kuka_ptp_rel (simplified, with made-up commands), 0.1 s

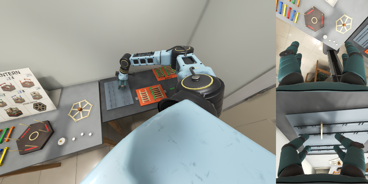R joints 58 62 -78 91 84 -59 -119, 513 -290 857, 18 25 -95, -82 57 0, 64, tips 19 -40 131, 19 40 131, -19 41 131, -19 -40 131. L joints 98 40 -70 76 -90 115 -53, 533 249 1180, 0 0 -100, 0 -100 0, 112, tips 19 66 131, 19 -66 131, -19 -66 131, -19 66 131. Torso joints 744. Base. Head -47 57. Camera 102 -52 1431, 38 -40 -84, -73 -69 0

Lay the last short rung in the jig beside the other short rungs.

R: PTP_REL {A1 -0.01, A2 0.07, A3 0.01, A4 0.07, A5 0.00, A6 0.01, A7 0.01}
